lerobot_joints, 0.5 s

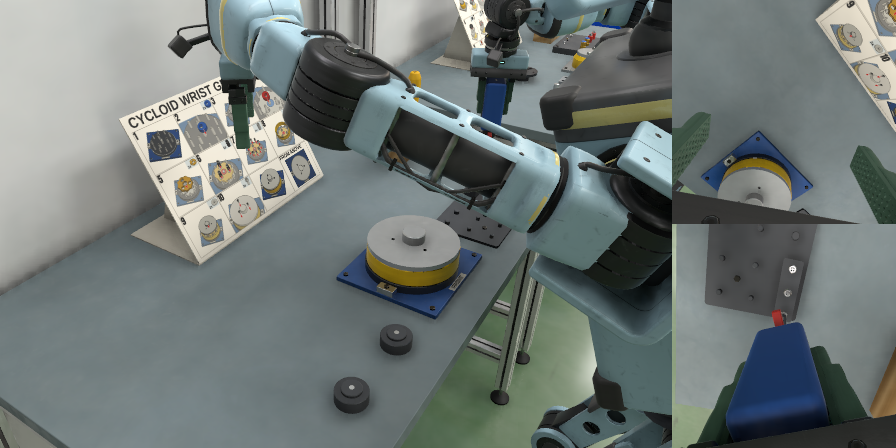R joints 136 72 -108 121 -81 92 113, 398 -355 193, 0 -1 -100, 91 41 0, 42. L joints 132 19 -101 54 -72 99 71, 618 188 302, 0 0 -100, 60 -80 0, 110. Torso joints 454. Base. Camera 12 855 688, 46 -70 -54, -84 -54 0
{"right_j1.pos": 135.9, "right_j2.pos": 72.1, "right_j3.pos": -107.9, "right_j4.pos": 120.6, "right_j5.pos": -80.7, "right_j6.pos": 91.7, "right_j7.pos": 113.0, "right_grip.pos": 38, "left_j1.pos": 131.8, "left_j2.pos": 19.3, "left_j3.pos": -100.6, "left_j4.pos": 53.7, "left_j5.pos": -71.8, "left_j6.pos": 98.8, "left_j7.pos": 70.8, "left_grip.pos": 100, "t1.pos": 454.2, "forward.pos": 0.0, "left.pos": 0.0, "turn_left.pos": 0.0}

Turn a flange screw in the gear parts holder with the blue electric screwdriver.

{"right_j1.pos": 135.4, "right_j2.pos": 72.3, "right_j3.pos": -108.1, "right_j4.pos": 120.9, "right_j5.pos": -81.2, "right_j6.pos": 91.2, "right_j7.pos": 113.0, "right_grip.pos": 29, "left_j1.pos": 131.7, "left_j2.pos": 19.2, "left_j3.pos": -100.6, "left_j4.pos": 53.6, "left_j5.pos": -71.8, "left_j6.pos": 98.8, "left_j7.pos": 70.7, "left_grip.pos": 100, "t1.pos": 454.3, "forward.pos": -0.2, "left.pos": -0.1, "turn_left.pos": 0.0}
